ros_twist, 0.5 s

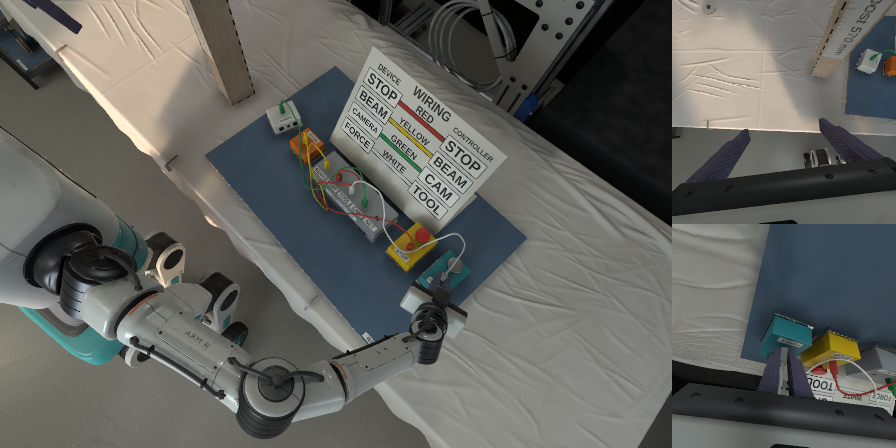R 460 -708 83, 71 2 -71, -4 100 0, 13. L 408 336 365, 29 0 -96, 0 -100 0, 128. Base. Camera 153 -604 976, 30 20 -93, 56 -83 0

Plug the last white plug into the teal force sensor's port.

right_twist: {linear: {x: 0.000, y: 0.000, z: 0.000}, angular: {x: 0.00, y: -0.01, z: 0.00}}
right_gripper: {position: 0.026}
left_twist: {linear: {x: 0.000, y: 0.000, z: 0.000}, angular: {x: 0.00, y: 0.00, z: 0.00}}
left_gripper: {position: 0.128}
cmd_vel: {linear: {x: 0.000, y: 0.000}, angular: {z: 0.000}}
